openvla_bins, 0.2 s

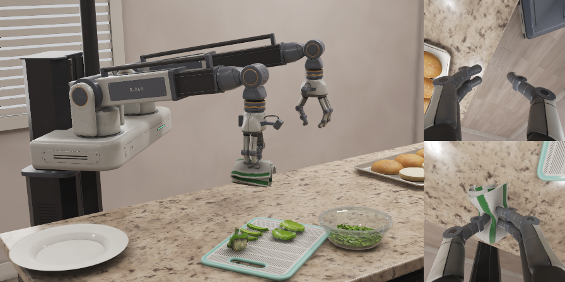R 119 61 1725, 1 97 22, -44 21 -88, 7, tips 0 -16 144, 12 8 146, -12 8 146. L 341 -64 2069, 3 97 24, -81 -12 58, 44, tips 0 31 145, 12 -30 146, -12 -30 147. Camera 1503, -3 -97 -24

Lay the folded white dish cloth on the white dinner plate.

98 129 106 124 74 122 0 128 128 128 128 128 128 128 128 128 128 128 128 128 128 128 89 128 128 128 128 128 128 128 128 128
